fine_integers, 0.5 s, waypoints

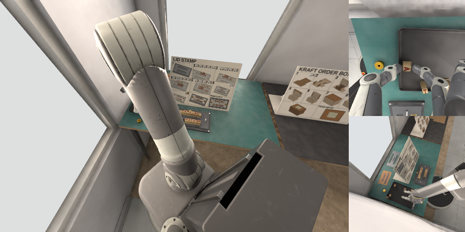R 522 -94 41, 0 0 -100, 54 -84 0, 27, tips 0 -26 176, 30 124 158, 0 24 178, -30 125 157. Base. Head -42 54. Camera -6 107 678, 43 -40 -81, -68 -74 0
52176,-9411,4103,30148,8813,8,2720,0,-2611,17582,3034,12406,15763,0,2439,17832,-3034,12455,15690,0,0,0,-7410,9438

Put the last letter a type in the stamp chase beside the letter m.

52135,-9376,4008,30145,8811,26,1616,0,-2111,17582,3034,12481,15717,0,1839,17832,-3034,12462,15682,12,3,4,-7406,9438
